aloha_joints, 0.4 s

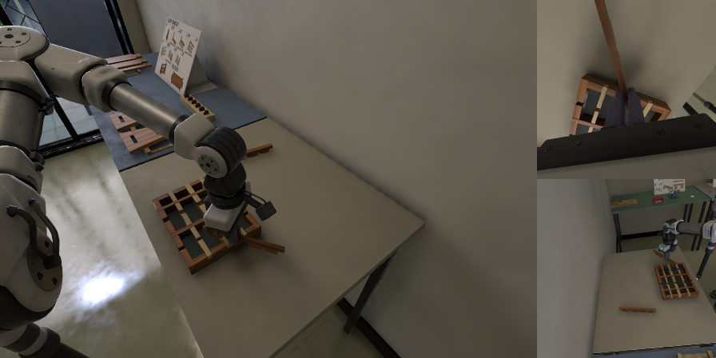R joints -76 109 95 142 82 72 -7, 538 30 74, 0 0 -100, -84 -54 0, 7. Torso joints 608. Base. Camera 391 -282 542, 46 59 -67, 78 -62 -1
[-1.331, 1.898, 1.656, 2.480, 1.426, 1.265, -0.118, 0.06, 0.608, 0.000, 0.000, 0.000]

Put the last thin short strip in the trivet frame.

[-1.409, 1.891, 1.649, 2.498, 1.438, 1.275, -0.316, 0.00, 0.608, 0.000, 0.000, 0.000]
